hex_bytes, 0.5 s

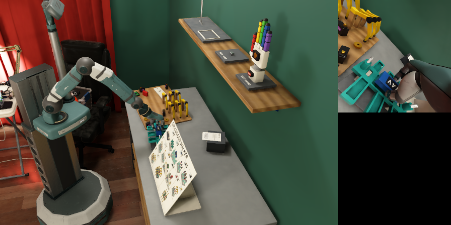R -65 1167 1460, 6 99 -10, 99 -5 12, 15, tips 16 27 124, 15 68 125, 6 45 63. Base. Camera 1258, 0 58 81, 100 0 0

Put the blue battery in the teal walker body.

8047E08767947EB80DFFF800800800800800800800800800800800800
